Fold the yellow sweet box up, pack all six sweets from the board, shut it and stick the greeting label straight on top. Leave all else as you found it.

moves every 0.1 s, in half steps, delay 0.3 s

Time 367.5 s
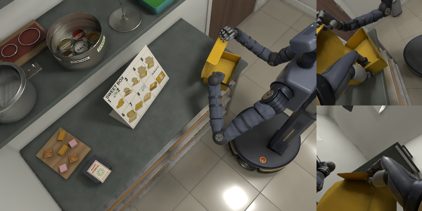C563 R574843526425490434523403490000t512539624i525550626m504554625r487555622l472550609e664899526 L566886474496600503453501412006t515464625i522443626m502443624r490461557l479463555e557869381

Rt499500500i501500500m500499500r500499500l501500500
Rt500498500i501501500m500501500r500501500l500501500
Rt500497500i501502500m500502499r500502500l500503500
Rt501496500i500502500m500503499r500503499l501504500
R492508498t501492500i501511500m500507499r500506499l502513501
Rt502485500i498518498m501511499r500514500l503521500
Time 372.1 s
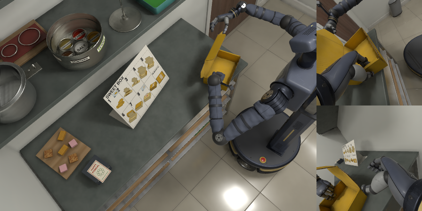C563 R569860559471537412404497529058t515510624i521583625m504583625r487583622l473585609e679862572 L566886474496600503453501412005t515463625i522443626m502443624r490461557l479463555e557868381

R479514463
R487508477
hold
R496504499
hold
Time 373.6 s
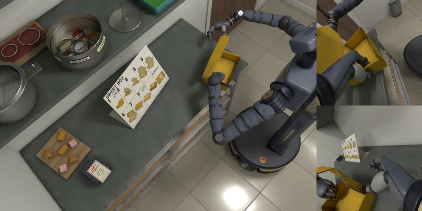C563 R568862545471539413405494529056t515513624i521583625m504583625r487583622l473585609e682864571 L566886474496600503453501412005t515463625i522443626m502443624r490461557l479463555e557868380

R506504483t501495501
R500506490t501494501
Rt502493501
Rt502492500
Rt502492500
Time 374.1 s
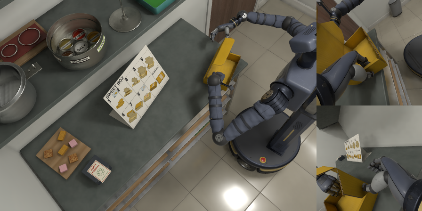C563 R571862541470540413405490529054t514514625i521583625m504583625r487583622l473585609e686865571 L566886474496600503453501412005t515463625i522443626m502443624r490462557l479463555e557868380

R497504497500500500500t502491500
R497502495503500505500
R500500492506502509500
R501500488508502512500t502492500
R502500482508502512500t502491499
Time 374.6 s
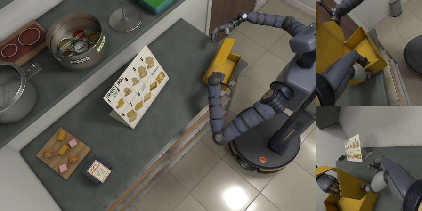C563 R571862541469540414405488529056t515512625i521583625m504583625r487583622l473585609e686866571 L566886474496600503453501412005t515463625i522443626m502443624r490462557l479463555e557868380

R497504475502504502500
R493508468496506491500
R486508468492510488500t502492500e499480512
R483506472492512490500 Lt501497499r500501502
R480504477493516492500t501499501 Lt501495498r501502503
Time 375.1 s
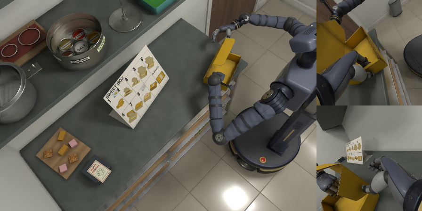C563 R572862537465542416406483531060t515509624i521583625m504583625r487583622l473585609e689866570 L566886474496600503453501412005t515463625i522443626m502443624r490462557l479463555e557868380

R477502481495516493500t501502501 Lt501492497r501503504
R479502485497514495500t500504501 Lt502487496r500502507
R482502490498512498500t500505500 Lt502483495r500501509
R489504496t499506500 Lt502479493r499500509
Rt499506500
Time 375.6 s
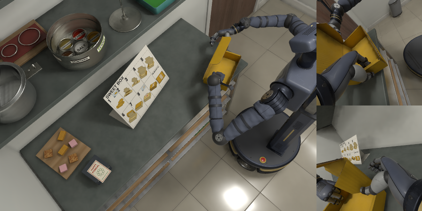C563 R568862531458540419410491543064t517504625i521583625m504583625r487583622l473585609e687861573 L566886474497600502453501412006t515465625i521444626m502444624r491464555l479463554e557869381

R494504501t499506500
Rt499506500
Rt499506500
R495502503
hold
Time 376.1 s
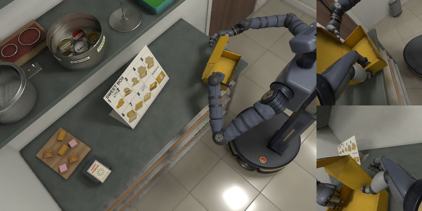C563 R567862530456540420411492545060t515509624i521583625m504583625r487583622l473585609e687861573 L566886474496600502453500412006t515464625i522443626m502443624r490464556l479462555e557869381

Rt500505500
Rt500502500i500496500m500496500r500496500l500496500
R492504498t500501500i500495500m500495500r500495500l500495500
R491506494t500499500i500495500m500495500r500495500l500495500
Ri500495500m500495500r500495500l500495500
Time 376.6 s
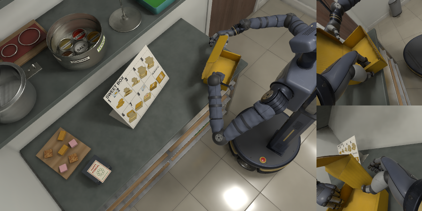C563 R567862530455540420411492545057t515510624i521582625m504583625r487583622l473584609e687861573 L566886474496600502453500412006t515464625i522443626m502443624r490463556l479462555e557869381

Ri500495500m500495500r500495500l500495500
Ri500495500m500495500r500495500l500495500
R494502501i500495500m500495500r500495500l500495500
Ri500495500m500495500r500495500l500495500
Ri500495500m500495500r500495500l500495500
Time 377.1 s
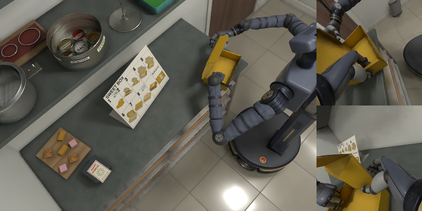C563 R566862529455540420411492545051t515508624i521573625m504574625r487574622l473576609e686861573 L566886474496600503453500412006t515464625i522443626m502443624r490463556l479462555e557869381

R496504501i500495500m500494500r500495500l500495500
Ri500495500m500495500r500495500l500495500
Ri500494500m500494500r500495500l500495500
Ri500494500m500494500r500495500l500495500
Ri500494500m500494500r500495500l500495500
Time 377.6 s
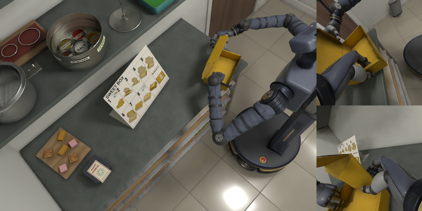C563 R566862529455540420411492545043t515508624i521565626m504566626r487566622l472567609e686861573 L566886474496600503453501412006t515464625i522443626m502443624r490463556l479462555e557869381

Ri500494500m500494500r500495500l500495500
Ri500494500m500494500r500494500l500495500
Ri500494500m500494500r500494500l500495500
Rt500506500i500495500r500494500l500494500
Rt501511500i500498499m500500499r500494500l500494500
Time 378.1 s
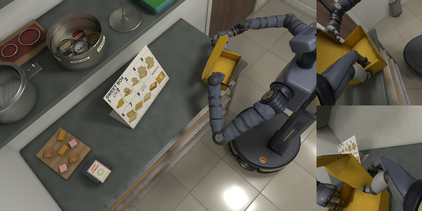C563 R566862529455540420411492545033t515508624i521556626m504556626r487558622l472559609e686861573 L566886474496600503453501412006t515464625i522443626m502443624r490463556l479462555e557869381

Rt501513499i500498498m501500499
Rt501515499i500498498m501498499r500497500l501497500
Rt500512499i500495499m500496500r500496500l501496500
Ri500494499
Rt500508499i499492498m500496499
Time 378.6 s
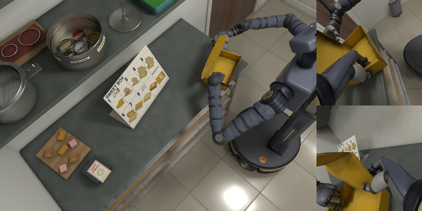C563 R566862529455540420411492545019t515518624i521551624m504552625r487550622l472551609e686861573 L566886474496600503453501412006t515464625i522443626m502443624r490463556l479462555e557869381

Rt500510499i499491497m500495499r501497498
Rt501512498
Rt501513498i499492497m500496499
Rt501513498m501496499
hold
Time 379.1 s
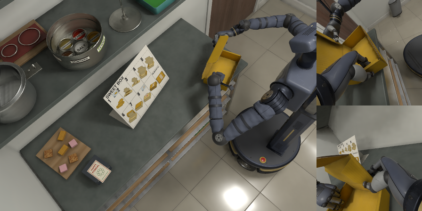C563 R566862529455540420411492545008t515523624i521546624m504547624r488546621l473548609e686861573 L566886474496600503453500412006t515464625i522443626m502443624r490463556l479462555e557869381

Rt501510498r500501500
Rt501514497i499492497m500496498r500499500
Rt501515496m500495497r500499500
Rt502516496i500491496
Rt502517495i501490495
Rt502518495m501494497r500499499
Rt502519494i500489495m501494496r500498499
Rt502520494m500493496
Rt501510498i499495498m499496498r500499500
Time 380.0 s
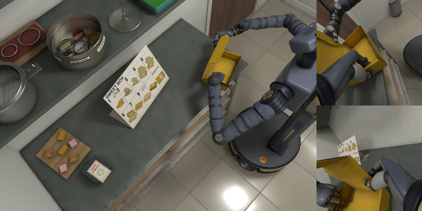C563 R566862529455540420411492545002t515528624i520544623m504545625r488546621l473548609e686861573 L566886474496600502453500412006t515464625i522443626m502443624r490463556l479462555e557869381

Rt499500500i498500500m498500500r500501500
Rt500499500i499502500m499502500r500502500l500502500
Rt500498500i500506502m500503500r500503500l500503500
Rt500497499i500507501m500504500r500504500l500504500
Rt500495500i500514501m500512501r500512500l500512500
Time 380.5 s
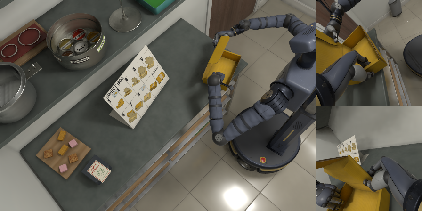C563 R566862529455540420411492545004t515526624i520545624m506545625r487546621l473549609e686861573 L566886474496600503453500412006t515464625i522443626m502443624r490463556l479462555e557869381

Rt500487500i501527499m500524501r500524502l500523500
Rt501479499i500529499m499527501r500525501l499526500
Rt501481499i500521500m499517500l500515500
Rt501487498i500509501m499511500r500511499l500510499
Rt502494499
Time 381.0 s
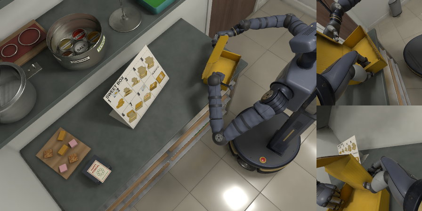C563 R566862529455540420411492545036t514514625i521565625m506565626r487565622l472568610e686861573 L566886474496600503453500412006t515464625i522443626m502443624r490463556l479462555e557869381

Rt503498499
Rt503502500
Rt502504501
Rt501506501
Rt499506501
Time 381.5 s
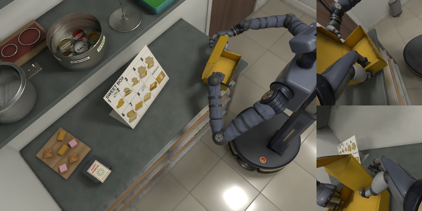C563 R566862529455540420411492545068t517497623i521580626m505580626r487580621l472582609e686861573 L566886474496600503453500412006t515464625i522443626m502443624r490463556l479462555e557869381

Rt498506501
Rt498505501
Rt498506500m499500499
hold
Rt499505500
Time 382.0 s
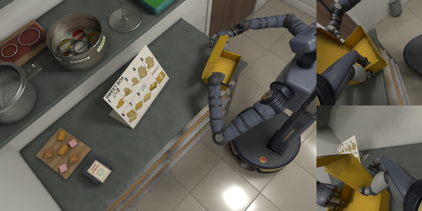C563 R566862529455540420411492545063t516503624i521580626m505580626r487581621l472582609e686861573 L566886474496600503453500412006t515464625i522443626m502443624r490463556l479462555e557869381

hold
Rt499503500
hold
hold
hold
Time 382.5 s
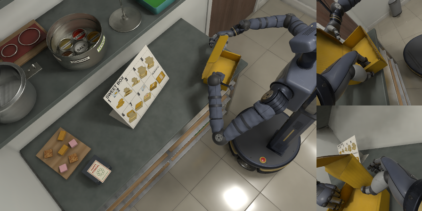C563 R566862529455540420411492545058t515507624i521580626m504580625r487581621l472582609e686861573 L566886474496600502453500412006t515464625i522443626m502443624r490463556l479462555e557869381

hold
hold
Rt500501501
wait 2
Rt501501500
Lt500495499r500498504
Lt500492498r500497505
Lt501489497r500497506
Lt501485496r500500508
Lt502482494r500501509
Rt501500500 Lt502479493r499500509
